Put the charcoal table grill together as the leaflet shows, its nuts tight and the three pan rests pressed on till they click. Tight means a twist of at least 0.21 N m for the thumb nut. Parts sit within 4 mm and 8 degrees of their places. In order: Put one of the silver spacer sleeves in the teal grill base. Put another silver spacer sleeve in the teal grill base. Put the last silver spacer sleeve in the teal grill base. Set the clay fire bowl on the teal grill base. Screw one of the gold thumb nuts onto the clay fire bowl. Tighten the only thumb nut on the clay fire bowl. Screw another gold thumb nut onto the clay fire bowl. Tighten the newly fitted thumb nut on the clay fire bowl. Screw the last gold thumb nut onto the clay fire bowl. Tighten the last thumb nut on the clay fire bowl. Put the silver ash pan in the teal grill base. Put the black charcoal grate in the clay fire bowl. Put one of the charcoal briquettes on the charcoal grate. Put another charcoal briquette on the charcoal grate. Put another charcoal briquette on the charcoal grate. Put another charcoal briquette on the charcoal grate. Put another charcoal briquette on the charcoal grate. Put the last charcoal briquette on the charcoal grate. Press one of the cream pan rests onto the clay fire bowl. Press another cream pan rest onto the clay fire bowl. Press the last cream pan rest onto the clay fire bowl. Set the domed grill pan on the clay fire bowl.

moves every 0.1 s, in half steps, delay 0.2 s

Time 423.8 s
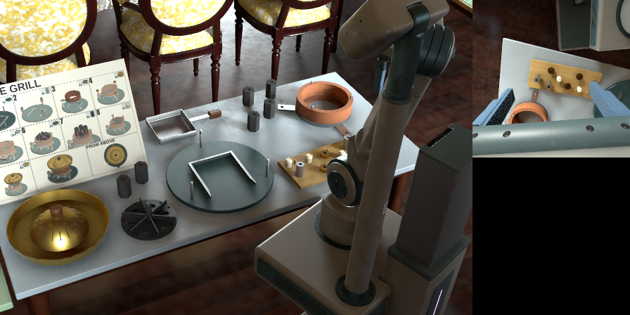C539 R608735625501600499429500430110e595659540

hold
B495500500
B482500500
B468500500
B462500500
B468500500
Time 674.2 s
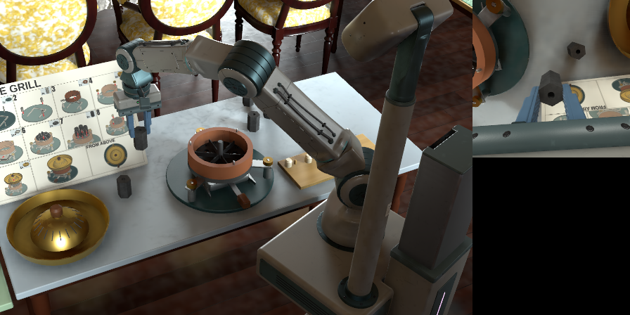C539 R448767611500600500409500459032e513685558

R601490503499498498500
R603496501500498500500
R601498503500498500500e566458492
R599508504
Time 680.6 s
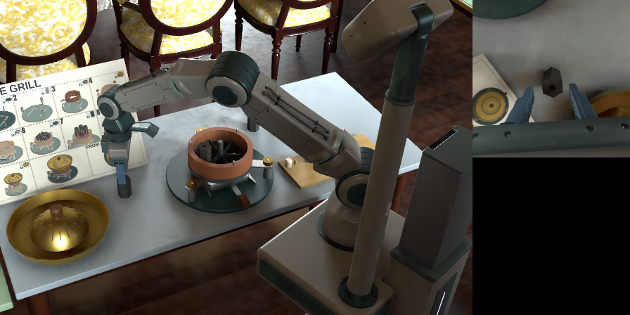C539 R436794597501600501504501400051e505694562

R500520500
R499516498
hold
hold
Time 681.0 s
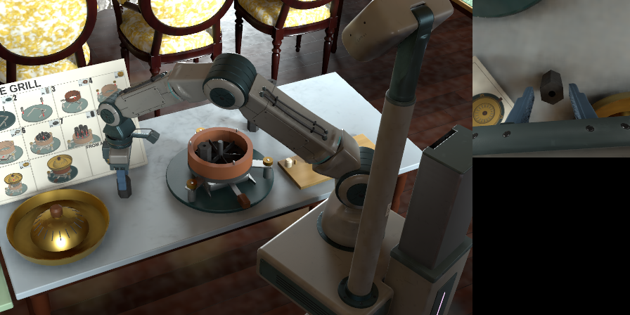C539 R436799597501600500504500400051e504695562

R500498500500500500495
hold
R500500500500500500495
hold
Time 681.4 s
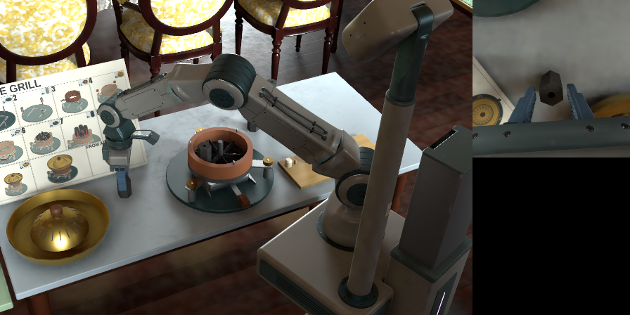C539 R436799597501600500504500400046e504696562

R500500500500500500495
hold
R500500500500500500495
hold
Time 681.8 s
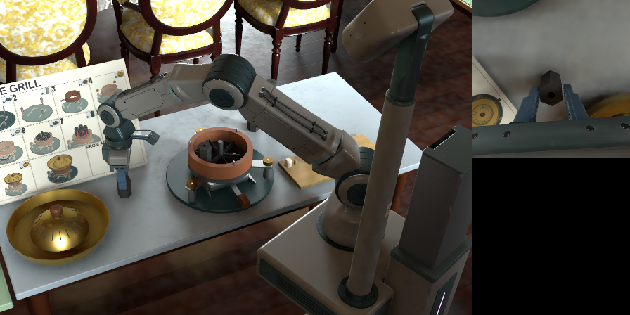C539 R436799597501600500504500400036e504696562

R502500499500500500495
hold
hold
hold
R500490500
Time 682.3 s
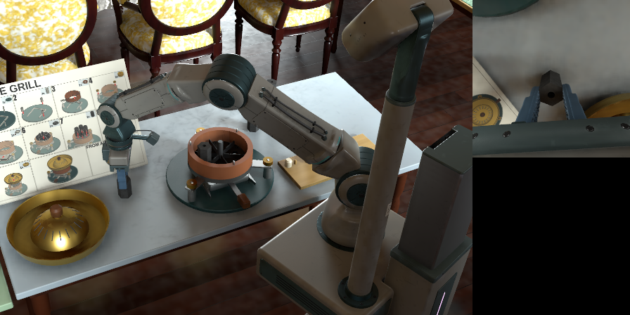C539 R436799596501600500504500400032e504696562

R501476502
R500452500e514484491
R500432500
R499414498
R498404501500504500500
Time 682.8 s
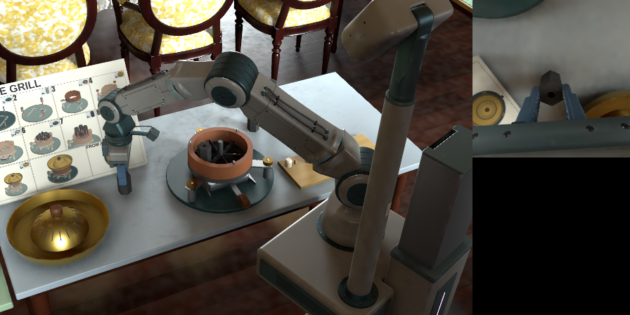C539 R436794597501600500504500400032e505694562

R502402499
R508404497499504498500
R537424503499504498500
R567450512500504500500
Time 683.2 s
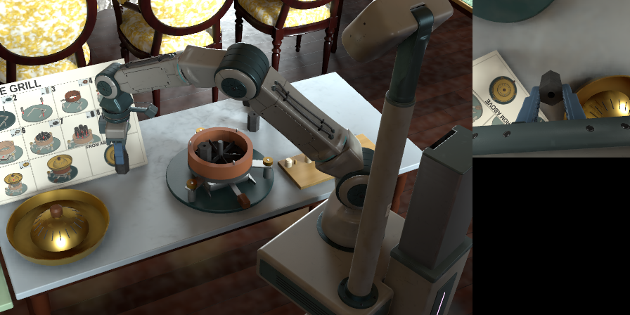C539 R436775596501600500502500400032e511687560

R591476516500504500500e564442488
R601492517500504500500
R604500515499506498500
R607500515
